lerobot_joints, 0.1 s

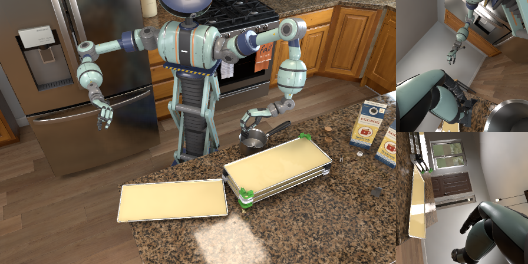R joints 71 67 -83 110 -1 0 35, 619 -201 213, 82 21 -54, 9 87 48, 20, tips 15 22 124, 15 71 126, 6 44 74, -10 40 66. L joints -16 129 -48 117 43 59 2, 342 400 149, 42 -30 -86, -18 90 -40, 4, tips 15 -42 123, 21 -64 126, 4 -58 124, -13 -57 121. Torso joints 507. Camera 1495 622 1168, -69 -28 -67, -36 93 -2
{"right_j1.pos": 70.8, "right_j2.pos": 66.6, "right_j3.pos": -83.2, "right_j4.pos": 110.0, "right_j5.pos": -1.3, "right_j6.pos": 0.5, "right_j7.pos": 35.4, "right_grip.pos": 21, "right_thumb_x.pos": 15.0, "right_thumb_y.pos": 22.3, "right_thumb_z.pos": 124.4, "right_index_x.pos": 15.3, "right_index_y.pos": 71.4, "right_index_z.pos": 125.6, "right_middle_x.pos": 6.4, "right_middle_y.pos": 43.7, "right_middle_z.pos": 73.8, "right_ring_x.pos": -10.2, "right_ring_y.pos": 40.4, "right_ring_z.pos": 66.3, "left_j1.pos": -15.6, "left_j2.pos": 128.9, "left_j3.pos": -47.6, "left_j4.pos": 117.0, "left_j5.pos": 42.7, "left_j6.pos": 58.6, "left_j7.pos": 2.4, "left_grip.pos": 5, "left_thumb_x.pos": 15.0, "left_thumb_y.pos": -41.9, "left_thumb_z.pos": 123.1, "left_index_x.pos": 21.1, "left_index_y.pos": -64.2, "left_index_z.pos": 125.6, "left_middle_x.pos": 4.1, "left_middle_y.pos": -58.5, "left_middle_z.pos": 124.2, "left_ring_x.pos": -12.7, "left_ring_y.pos": -56.5, "left_ring_z.pos": 121.4, "t1.pos": 506.8}

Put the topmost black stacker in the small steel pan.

{"right_j1.pos": 71.4, "right_j2.pos": 66.5, "right_j3.pos": -83.7, "right_j4.pos": 110.0, "right_j5.pos": -1.2, "right_j6.pos": 0.4, "right_j7.pos": 35.5, "right_grip.pos": 21, "right_thumb_x.pos": 15.1, "right_thumb_y.pos": 22.2, "right_thumb_z.pos": 124.5, "right_index_x.pos": 15.0, "right_index_y.pos": 71.8, "right_index_z.pos": 125.5, "right_middle_x.pos": 6.3, "right_middle_y.pos": 43.8, "right_middle_z.pos": 74.1, "right_ring_x.pos": -10.2, "right_ring_y.pos": 40.4, "right_ring_z.pos": 66.4, "left_j1.pos": -16.3, "left_j2.pos": 129.0, "left_j3.pos": -51.7, "left_j4.pos": 118.3, "left_j5.pos": 42.5, "left_j6.pos": 59.3, "left_j7.pos": 2.6, "left_grip.pos": 0, "left_thumb_x.pos": 18.2, "left_thumb_y.pos": -57.8, "left_thumb_z.pos": 116.3, "left_index_x.pos": 20.0, "left_index_y.pos": -47.4, "left_index_z.pos": 119.3, "left_middle_x.pos": 4.3, "left_middle_y.pos": -58.1, "left_middle_z.pos": 124.1, "left_ring_x.pos": -12.7, "left_ring_y.pos": -57.0, "left_ring_z.pos": 121.4, "t1.pos": 505.2}
